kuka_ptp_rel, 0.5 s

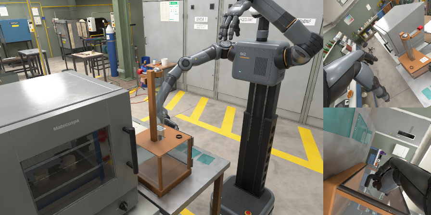R joints 68 45 -127 45 -129 -65 147, 632 -221 993, 83 43 -36, -46 89 1, 0, tips 17 39 122, 24 56 125, 6 52 123, -13 49 121. L joints 99 48 -40 93 73 -112 58, 568 82 1596, 0 0 -100, -100 0 0, 96, tips 17 13 122, 29 -106 124, 6 -107 125, -18 -107 121. Torso joints 880. Camera 1485 592 1725, -64 -65 -41, -70 71 -3

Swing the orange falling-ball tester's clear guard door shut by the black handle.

R: PTP_REL {A1 0.63, A2 0.39, A3 -0.31, A4 0.63, A5 -0.33, A6 -0.20, A7 0.15}
R: GRIP(44.3)
R: SET_thumb({thumb_x 0.0, thumb_y -24.9, thumb_z 1.0})
R: SET_index({index_x 2.8, index_y 25.6, index_z -0.6})
R: SET_middle({middle_x 0.0, middle_y 22.5, middle_z 0.9})
R: SET_ring({ring_x -2.8, ring_y 28.1, ring_z -0.5})
L: PTP_REL {A1 -0.06, A2 0.11, A3 0.07, A4 0.09, A5 0.03, A6 -0.02, A7 0.00}
